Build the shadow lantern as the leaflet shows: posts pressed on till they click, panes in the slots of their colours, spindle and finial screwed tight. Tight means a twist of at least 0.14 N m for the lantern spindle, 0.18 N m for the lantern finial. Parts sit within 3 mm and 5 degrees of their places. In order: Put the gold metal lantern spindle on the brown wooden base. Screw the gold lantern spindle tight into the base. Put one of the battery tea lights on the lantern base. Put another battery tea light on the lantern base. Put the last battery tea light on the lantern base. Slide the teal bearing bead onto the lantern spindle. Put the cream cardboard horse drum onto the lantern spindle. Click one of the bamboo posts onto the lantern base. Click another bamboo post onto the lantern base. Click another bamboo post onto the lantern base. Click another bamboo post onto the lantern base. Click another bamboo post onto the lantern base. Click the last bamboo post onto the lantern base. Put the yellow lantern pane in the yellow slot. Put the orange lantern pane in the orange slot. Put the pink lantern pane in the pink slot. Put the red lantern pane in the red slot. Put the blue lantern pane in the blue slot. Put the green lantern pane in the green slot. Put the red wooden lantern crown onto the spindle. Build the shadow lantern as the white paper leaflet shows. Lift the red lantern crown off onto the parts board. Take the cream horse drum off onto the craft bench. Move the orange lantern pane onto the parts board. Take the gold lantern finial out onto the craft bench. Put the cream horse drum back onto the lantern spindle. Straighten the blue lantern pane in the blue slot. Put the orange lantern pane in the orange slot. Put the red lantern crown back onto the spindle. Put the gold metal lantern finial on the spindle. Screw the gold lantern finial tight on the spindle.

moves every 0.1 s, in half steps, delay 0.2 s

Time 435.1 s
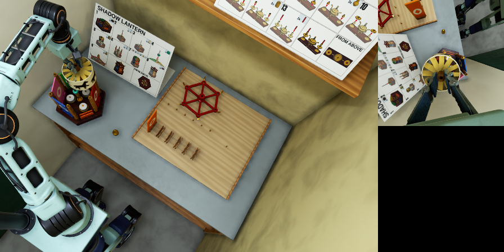C569 R416740392501600501447501415021e398676305

R473564499
R492582499
R500574500
R503552500
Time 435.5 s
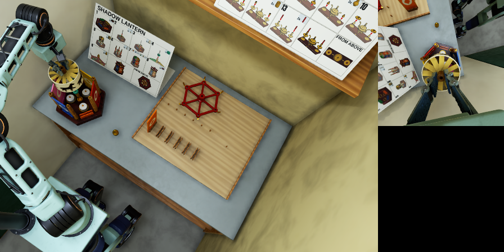C569 R408753391500600500447500415021e393678305

R502528499
R500508500
hold
hold
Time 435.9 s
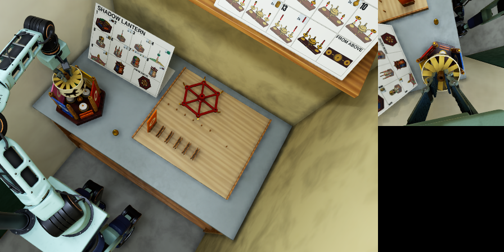C569 R408760391500600500447500415021e392679306

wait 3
R502502499
R503506497
R503508497501502502500
R500510497
R502510499500500500500
